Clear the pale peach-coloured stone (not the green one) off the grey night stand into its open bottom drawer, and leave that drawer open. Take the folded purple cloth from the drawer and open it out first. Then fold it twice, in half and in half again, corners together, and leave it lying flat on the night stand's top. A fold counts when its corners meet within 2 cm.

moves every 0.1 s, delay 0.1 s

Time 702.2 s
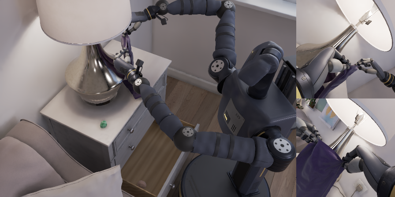C549 R474736556445581480423442474000t518542624i525552626m506546624r490543556l478542551e597715577 L476735522513505599599508487000t514459626i525452625m506449627r490457556l478458551e537741405

R500499499500501501500
hold
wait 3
R500499500
hold
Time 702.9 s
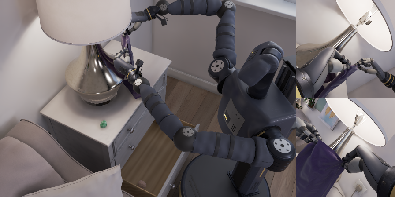C549 R474735556444581481423441474000t518542624i525552626m506546624r490543556l478542551e598715576 L476735522513504599599508487000t514459626i525452625m506449627r490457556l478458551e537740405

hold
hold
hold
hold
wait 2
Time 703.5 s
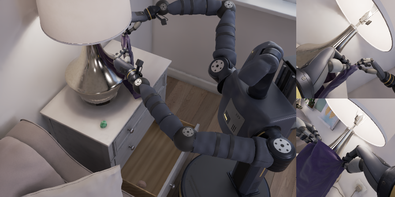C549 R474735556444581481423441474000t518542624i525552626m506546624r490543556l478542551e598715576 L476735522512504599599508487000t514459626i525452625m506449627r490457556l478458551e537740405

hold
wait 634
R502500500500499500500 L502500500
R504500501500499499500 L505500501
R506501503501499498500e503501500 L510500503499501501500
